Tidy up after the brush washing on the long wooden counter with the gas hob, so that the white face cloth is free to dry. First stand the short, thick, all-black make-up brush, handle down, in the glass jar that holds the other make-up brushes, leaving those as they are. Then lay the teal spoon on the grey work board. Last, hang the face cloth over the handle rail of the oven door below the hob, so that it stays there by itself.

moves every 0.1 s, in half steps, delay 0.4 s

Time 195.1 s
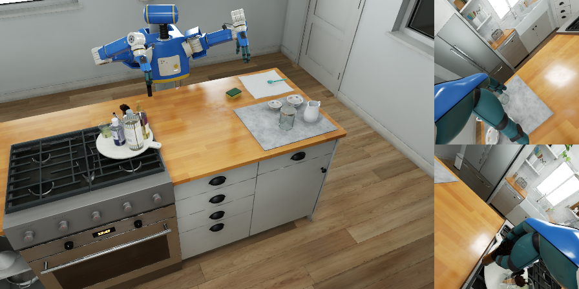C541 R408727635500600500537500407021t514528624i522564626m504563625e335719692 L538719690500600500463500593096t515512623i521394624m504394625e538718780

R401490435e500502500
R403494439e506500498
R419494449
R439494464
R468496482
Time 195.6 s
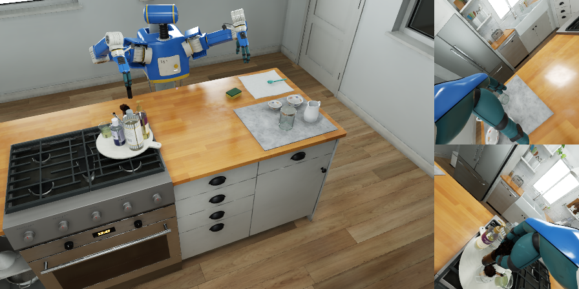C541 R382721617500600500537500407021t515528624i522565626m504563625e331718694 L538718690500600500463500593096t515512623i521394624m504394625e538718780

hold
hold
R501496504500500500500
hold
hold
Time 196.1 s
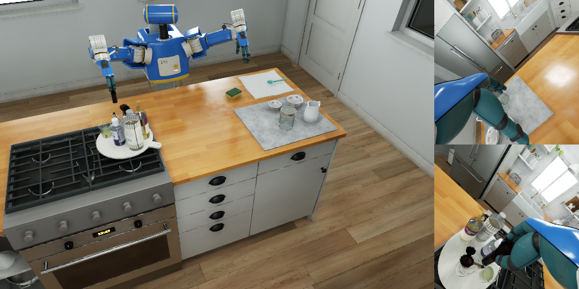C541 R369721609500600500537500407021t515528624i522565626m504563625e332718694 L538718690500600500463500593096t515512623i521394624m504394625e538718780

R506522501
R509546498499498498500
R507568499
R503568500
R502564503
R507556505
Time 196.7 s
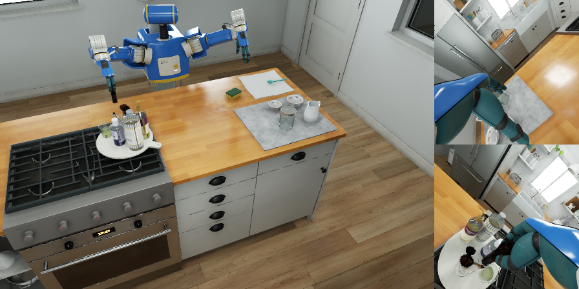C541 R370721609500600500537500407021t515528624i522565626m504563625e332718694 L538718690500600500463500593096t515512623i521394624m504394625e538718780

R508548507
R508546507
R504540505e487510506
R502536503
R502530503
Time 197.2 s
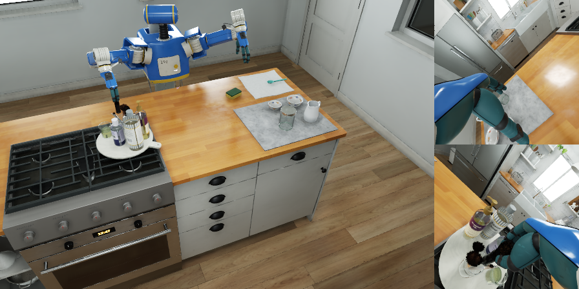C541 R371738608500600500538500407021t515528624i522565626m504563625e324726695 L538718690500600500463500593096t515512623i521394624m504394625e538718780

R501528504
R500526503
R498526501
R498528501
R497528502
